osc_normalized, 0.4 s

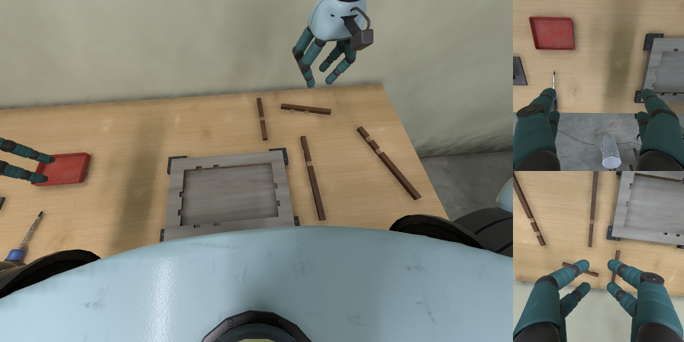R 442 -165 279, 0 0 -100, -12 99 0, 24, tips 19 -20 131, 19 20 130, -19 20 130, -19 -20 130. L 286 418 258, 0 0 -100, 0 -100 0, 112, tips 19 66 131, 19 -66 131, -19 -66 131, -19 66 131. Base. Head -6 66. Camera 112 -5 556, 40 -4 -91, -10 -100 0

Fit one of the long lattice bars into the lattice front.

[-0.149, -0.479, -0.217, 0.008, -0.007, 0.090, 0.51, 0.000, -0.016, 0.006, 0.000, 0.013, 0.008, 0.000, 0.013, 0.008, 0.000, -0.014, 0.008, 0.000, -0.002, 0.001, 0.000, 0.000, 0.000, -1.00, 0.000, 0.000, 0.000, 0.000, 0.000, 0.000, 0.000, 0.000, 0.000, 0.000, 0.000, 0.000, 0.000, 0.000, 0.000, 0.000, 0.000]
